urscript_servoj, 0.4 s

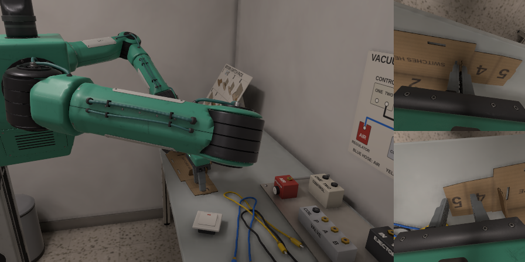R joints 84 42 -106 118 -110 74 -92, 488 -159 29, 10 -1 -100, 12 99 0, 42. L joints 96 32 -121 115 68 -60 84, 522 116 30, 21 -3 -98, 12 99 0, 3. Torso joints 681. Base. Camera 117 -922 541, 40 84 -36, 91 -42 1
servoj([1.4601, 0.7286, -1.8524, 2.0674, -1.9246, 1.2941, -1.6135]) # right
rq_move(157) # right
servoj([1.6783, 0.5523, -2.1150, 2.0098, 1.1946, -1.0515, 1.4601]) # left
rq_move(248) # left
set_torso([0.681])
set_base([0.000, 0.000, 0.0000])

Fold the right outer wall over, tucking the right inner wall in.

servoj([1.5008, 0.8562, -1.8298, 2.0705, -1.7883, 1.3162, -1.7737]) # right
rq_move(171) # right
servoj([1.6358, 0.5407, -2.1280, 1.9835, 1.1559, -1.0383, 1.4734]) # left
rq_move(244) # left
set_base([0.000, 0.000, 0.0002])
